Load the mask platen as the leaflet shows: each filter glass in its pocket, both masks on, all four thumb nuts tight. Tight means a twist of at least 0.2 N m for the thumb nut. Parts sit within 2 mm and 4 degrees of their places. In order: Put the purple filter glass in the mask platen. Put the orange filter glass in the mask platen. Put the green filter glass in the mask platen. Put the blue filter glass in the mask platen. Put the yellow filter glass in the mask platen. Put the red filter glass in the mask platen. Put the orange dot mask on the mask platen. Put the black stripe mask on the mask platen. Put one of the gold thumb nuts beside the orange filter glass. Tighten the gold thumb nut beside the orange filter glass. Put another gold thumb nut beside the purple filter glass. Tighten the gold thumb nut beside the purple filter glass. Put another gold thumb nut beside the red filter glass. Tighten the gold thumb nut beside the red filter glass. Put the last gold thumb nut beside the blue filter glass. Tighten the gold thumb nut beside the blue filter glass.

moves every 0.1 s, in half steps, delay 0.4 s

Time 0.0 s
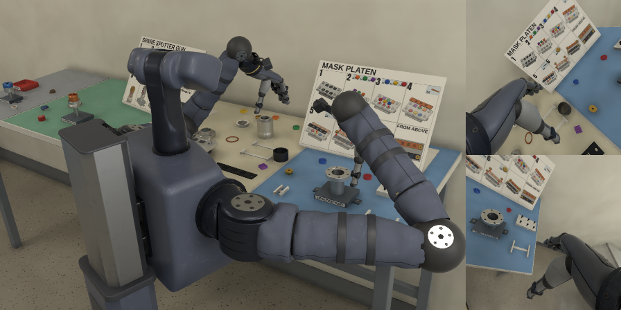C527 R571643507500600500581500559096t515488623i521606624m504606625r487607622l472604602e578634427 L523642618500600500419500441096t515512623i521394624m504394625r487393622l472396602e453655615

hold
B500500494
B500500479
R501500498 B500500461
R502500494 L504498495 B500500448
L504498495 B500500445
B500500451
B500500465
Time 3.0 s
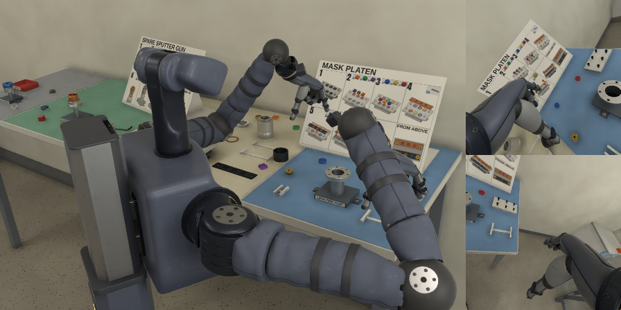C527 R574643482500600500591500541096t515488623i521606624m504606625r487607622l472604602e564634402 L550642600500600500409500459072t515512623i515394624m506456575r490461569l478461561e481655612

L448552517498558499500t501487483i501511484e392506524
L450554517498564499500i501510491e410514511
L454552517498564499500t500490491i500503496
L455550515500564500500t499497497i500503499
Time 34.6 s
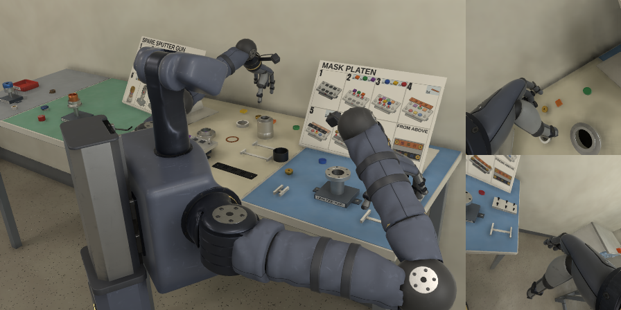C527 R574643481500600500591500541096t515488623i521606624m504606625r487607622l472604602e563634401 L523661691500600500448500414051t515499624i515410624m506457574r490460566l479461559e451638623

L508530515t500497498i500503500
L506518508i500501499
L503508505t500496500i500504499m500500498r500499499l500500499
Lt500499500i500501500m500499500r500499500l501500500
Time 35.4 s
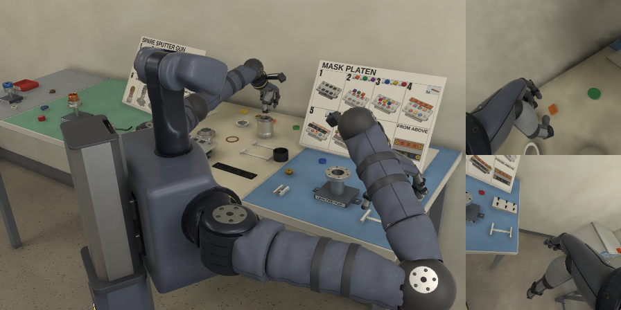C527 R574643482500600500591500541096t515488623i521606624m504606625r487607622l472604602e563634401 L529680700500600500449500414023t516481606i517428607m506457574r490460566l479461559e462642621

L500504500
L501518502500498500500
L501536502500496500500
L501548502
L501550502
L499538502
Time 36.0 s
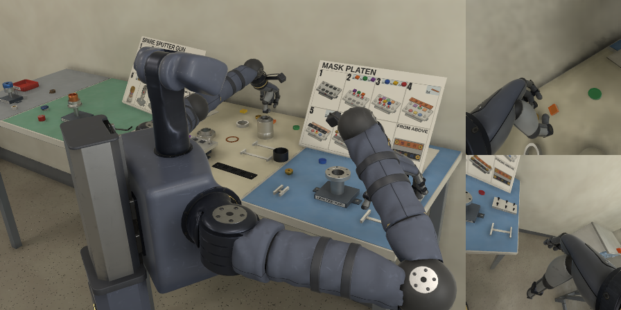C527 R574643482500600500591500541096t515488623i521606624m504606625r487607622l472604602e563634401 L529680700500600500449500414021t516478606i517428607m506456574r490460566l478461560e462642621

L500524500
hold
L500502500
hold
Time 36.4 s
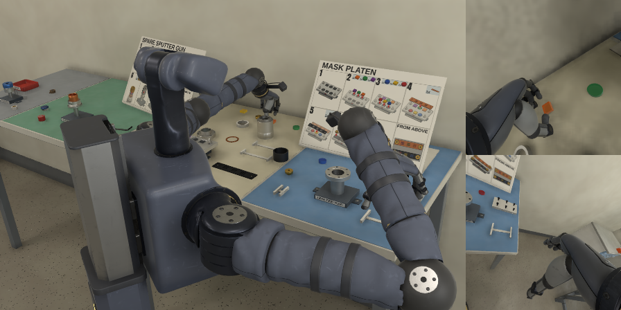C527 R574643482500600500591500541096t515488623i521606624m504606625r487607622l472604602e563634401 L529690701500600500450500413022t516478606i517428607m506456574r490460566l478461560e463646620

Lt501495500i500505500
hold
Li500505500
Li501505500
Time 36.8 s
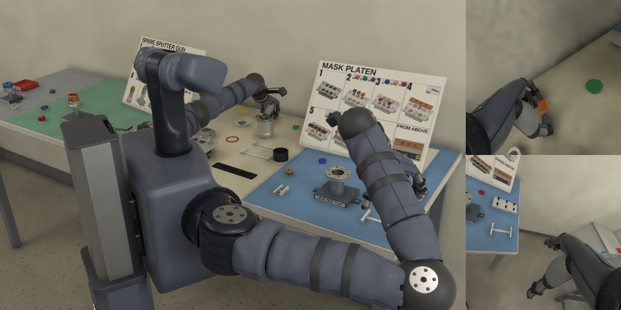C527 R574643482500600500591500541096t515488623i521606624m504606625r487607622l472604602e563634401 L529693701500600500450500413022t516478606i517428607m506456574r490460566l478461560e464647620

Lt500499500
Lt500498500i500505500
Lt500497500i500505500
Lt500496500i500505500
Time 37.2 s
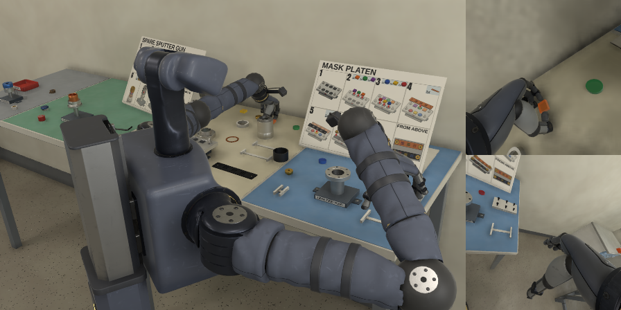C527 R574643482500600500591500541096t515488623i521606624m504606625r487607622l472604602e563634401 L529693701500600500450500413015t517474606i517432607m506456574r490460566l478461560e464647620

Lt500500499i500501499
Lt501498498i501503498m500500498r500500498l501500498
Lt501495497i501505497m500500497r500500497l501500497
Lm500500497r500500497
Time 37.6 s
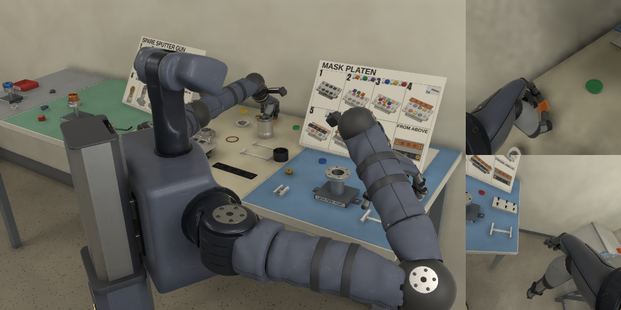C527 R574643482500600500591500541096t515488623i521606624m504606625r487607622l472604602e563634401 L529693701500600500450500413010t517472607i518438608m506457574r490460566l478461560e464647620

Lt500494498i501507497m500500497r500500497l501500497
Lm500500497r500500497
Lm500500497r500500497l500500498
Lm500500497r500500497l500500498
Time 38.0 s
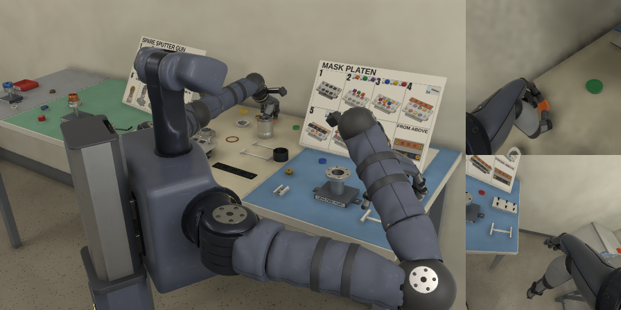C527 R574643482500600500591500541096t515488623i521606624m504606625r487607622l472604602e563634401 L529693701500600500450500413009t518471606i518438608m506456572r490460564l479461558e464647620

hold
L500496500m500500497r500499497l500499498
L501486498
L495474495m500500497l500499498e483486508
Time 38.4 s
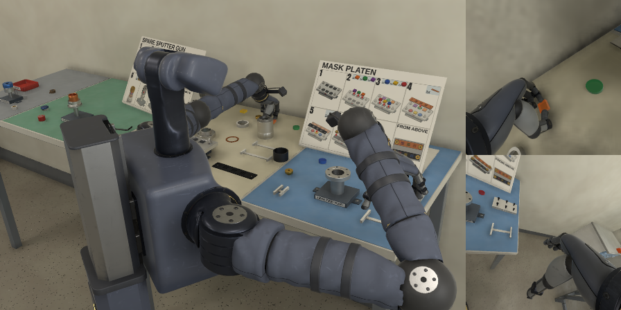C527 R574643482500600500591500541096t515488623i521606624m504606625r487607622l472604602e563634401 L529693701500600500450500413008t518470607i518437608m506456568r490460560l479461555e464647620

L487464488m500499498r499499499
L469462475
L453464460500502500500
L438474448500504500500m500499499r500499499l500499499
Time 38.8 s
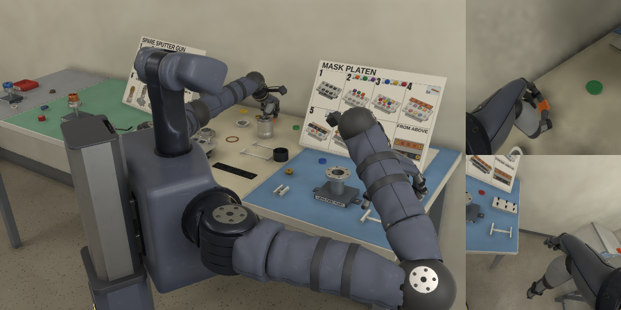C527 R574643482500600500591500541096t515488623i521606624m504606625r487607622l472604602e563634401 L529691701500600500450500413008t518470607i518437608m506456565r490459558l479460553e463647620

L429482439498504499500
L426486436498504501500
L426490436498504501500
L426492436498504499500
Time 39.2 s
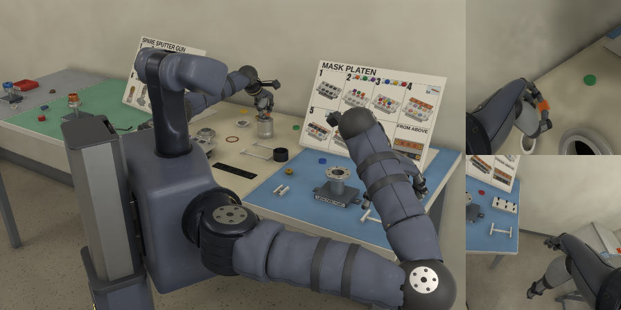C527 R574643482500600500591500541096t515488623i521606624m504606625r487607622l472604602e564634402 L521683694500600501450501414009t518470607i518437608m506455563r490458557l478459551e449645623

L424492436498506499500
L424492436498506501500
L427492434498504501500
L427494434498504499500e421442449
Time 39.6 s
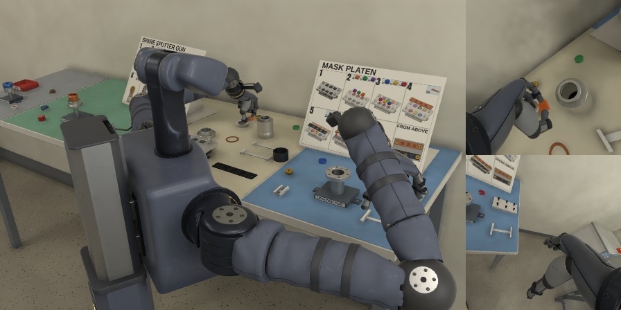C527 R574643482500600500591500541096t515488623i521606624m504606625r487607622l472604602e564634402 L505681680500600501447501415009t518470607i518437608m506455562r490458556l478458551e424639621

L424492436498504499500e426452445
L424492436498504499500
L426494436498504499500
L433498442498504499500
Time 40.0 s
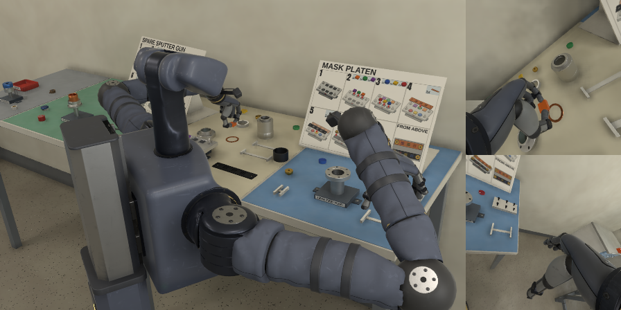C527 R574643482500600500591500541096t515488623i521606624m504606625r487607622l472604602e564634402 L489679666500600501444500417009t518470607i518437608m506455562r490458556l478458551e404626613

L445502452
L461506467
L478512482499502502500
L490512491
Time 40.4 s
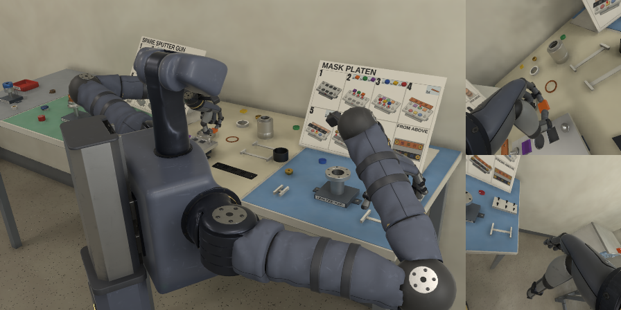C527 R574643482500600500591500541096t515488623i521606624m504606625r487607622l472604602e564634402 L473678651500600500442501418009t518470607i518437608m506455562r490458556l478458551e388615599

L497506497
L498500499498500499500
hold
hold
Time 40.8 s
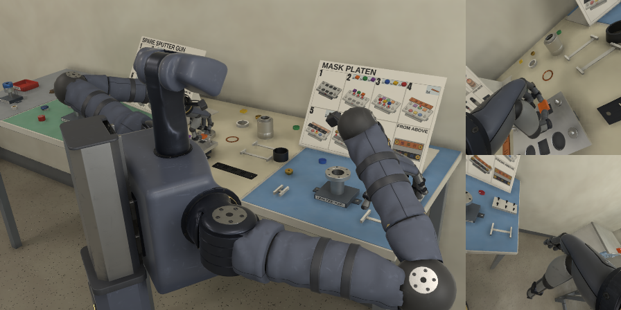C527 R574643481500600500591500541096t515488623i521606624m504606625r487607622l472604602e564634402 L465680645500600500441500419009t518470607i518437608m506455562r490458556l478458551e382610590

L499508502500504500500
L499516502500506500500
L499514502
L499510502
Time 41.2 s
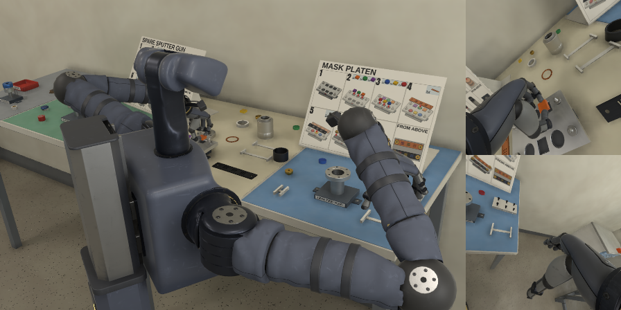C527 R574643482500600500591500541096t515488623i521606624m504606625r487607622l472604602e564634402 L465680645500600500441500419009t518470607i518437608m506455562r490458556l478458551e381610590

L500506500
hold
hold
Lt499497498i501506497
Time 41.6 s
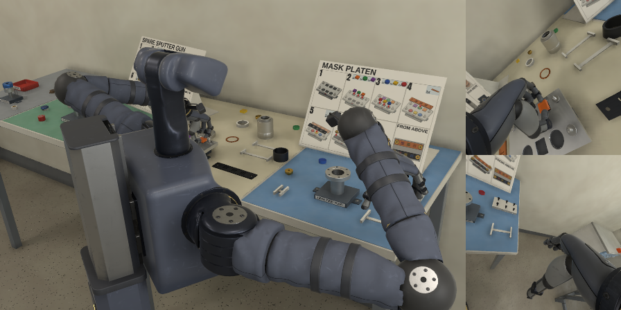C527 R574643482500600500591500541096t515488623i521606624m504606625r487607622l472604602e564634402 L465683645500600499439500421009t518470607i518437608m506455562r490458556l478458551e382610590

Lt500499499i501502499
Lt500501500i500499500
Lt500503500i500498500
Lt500504501i499496500
Lt499505501i499495500
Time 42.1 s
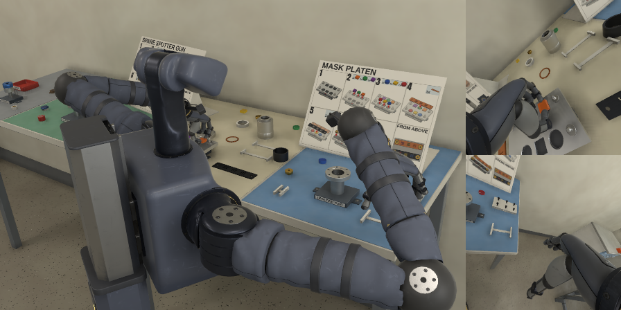C527 R574643481500600500591500541096t515488623i521606624m504606625r487607622l472604602e564634402 L465683645500600500439500421009t518470607i518437608m506455562r490458556l478458551e382610590

Lt499505500i499494501m500501505r500500503l500501504
Li499495501m500502507r500501504l500501503
Lt499503499i499496500m500501508r500500505l501502505
Lt500499500m500500506r500500504l500500503
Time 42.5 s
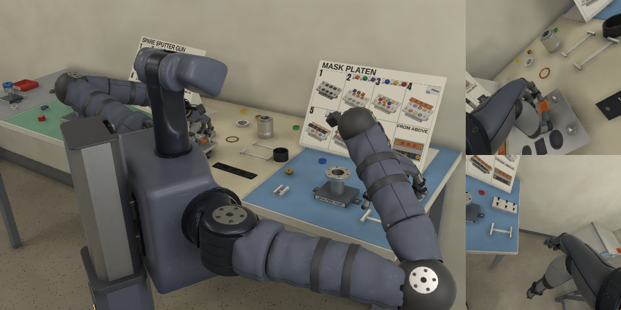C527 R574643481500600500591500541096t515488623i521606624m504606625r487607622l472604602e564634402 L465683645500600500439500421014t518473607i518435607m506455562r490458556l478458551e382610590

Lm500500505r500500504l500499503
Li500499501r500500502l500500502
Lr500502503l501501503
L500498500t500497499i500502500m500500499l501501502
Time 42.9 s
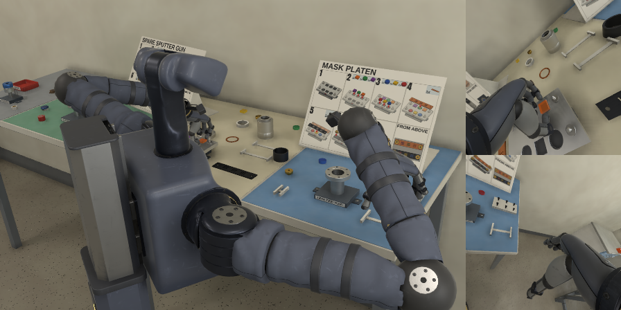C527 R574643481500600500591500541096t515488623i521606624m504606625r487607622l472604602e564634402 L465683645500600500439500421020t516478606i517430607m506456570r490458561l478460555e382610590

L502486501t501495498i501505498m500500497r500500498l501500498
L507472504t501494498i501506498r500500497
L528458512500502500500t500502501i500499501m500500502r500500501l500501501
L554454523t499508502i499493502m500500503r500500502
L576466533500502500500t499508501r500500502l500500502
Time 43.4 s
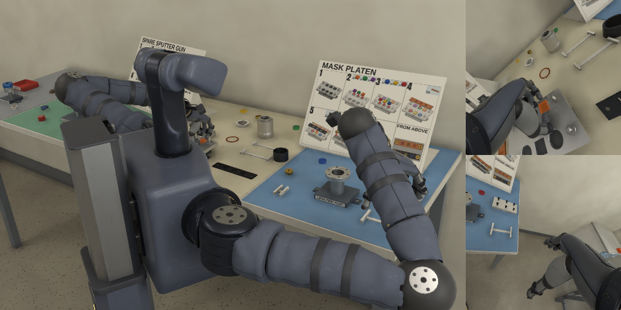C527 R574643481500600500591500541096t515488623i521606624m504606625r487607622l472604602e564634402 L465683645500600500439500421018t517476606i517429608m506456574r490460565l479461559e382610590

L589480539500504500500r500500501l500500501e561546573
L597490541r500500501
L597494541502502501500
L595496540502504501500
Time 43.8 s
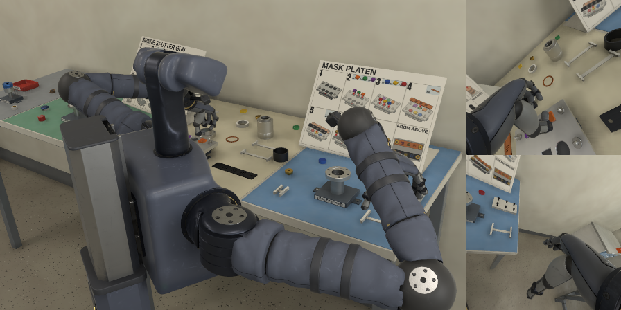C527 R574643481500600500591500541096t515488623i521606624m504606625r487607622l472604602e564634402 L471674648500600500438500421017t517475606i517430607m506457574r490460565l479461559e385611594

L595496540
L595496540502504499500
L597494539
L597494539502502501500e613554527
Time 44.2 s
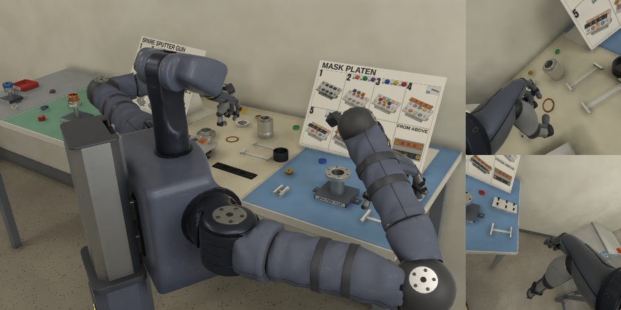C527 R574643482500600500591500541096t515488623i521606624m504606625r487607622l472604602e564634402 L491672657500600499436499423023t517479606i517426608m506456574r490460566l478461560e400622610

L595496540502504501500
L595494540502504499500
L595498540
L594504542502502499500
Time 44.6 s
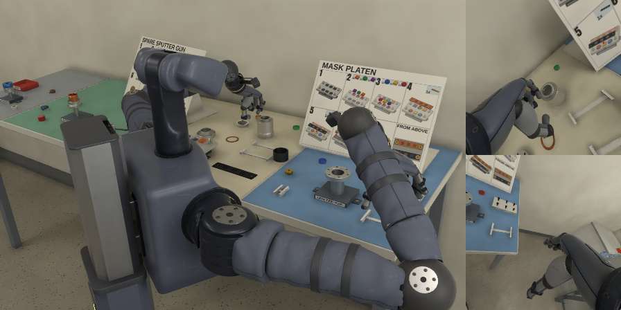C527 R574643482500600500591500541096t515488623i521606624m504606625r487607622l472604602e564634402 L513671666500600499434500425023t517479606i517426608m506456574r490460566l478461560e422638621

L588514541502504501500
L568530533
L548540523
L522534516505500497500
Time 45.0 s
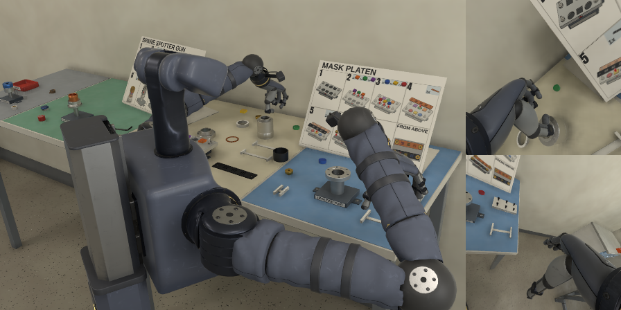C527 R574643482500600500591500541096t515488623i521606624m504606625r487607622l472604602e564634402 L534670675500600499432499426023t517479606i517426608m506456574r490460566l478461560e449645623

L506522508
L499514504
L499506502
hold
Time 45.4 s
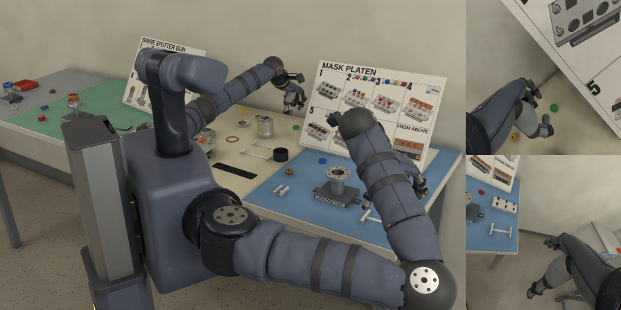C527 R574643481500600500591500541096t515488623i521606624m504606625r487607622l472604602e564634402 L549676681499600498431498428023t517479606i517426608m506456574r490460566l478461560e470644619

hold
hold
L497520503
L497540503
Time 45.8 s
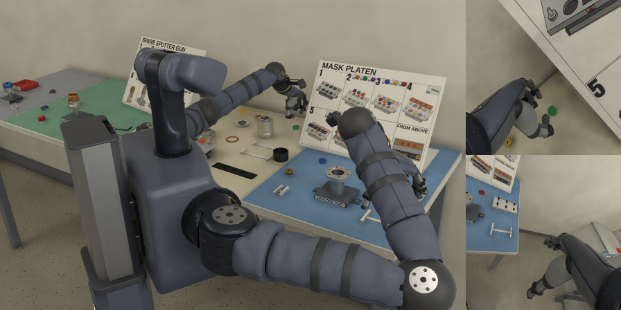C527 R574643482500600500591500541096t515488623i521606624m504606625r487607622l472604602e564634402 L550680682500600500431500428023t517479606i517426608m506456574r490460566l478461560e470646618

L499548504
L499548502
L500538500
L501524498
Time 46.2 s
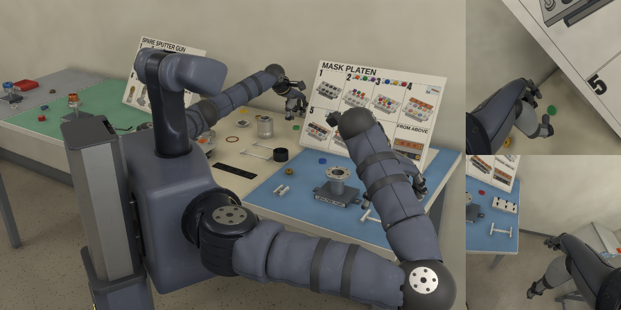C527 R574643481500600500591500541096t515488623i521606624m504606625r487607622l472604602e564634402 L550683683500600500431500428023t517479606i517426608m506456574r490460566l478461560e470647618

L500510500
hold
hold
Lt500496500i500504500
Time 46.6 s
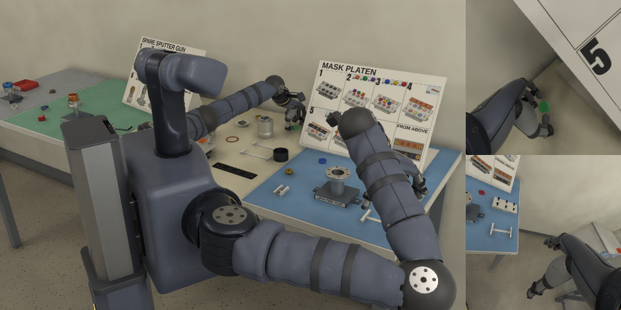C527 R574643482500600500591500541096t515488623i521606624m504606625r487607622l472604602e564634402 L550692683500600500431500428023t517479606i517426608m506456574r490460566l478461560e470651618

Lt500495500i500505500
Li501505500
Li501505500
Lt501499500i501505500
Lt501498500i501505500
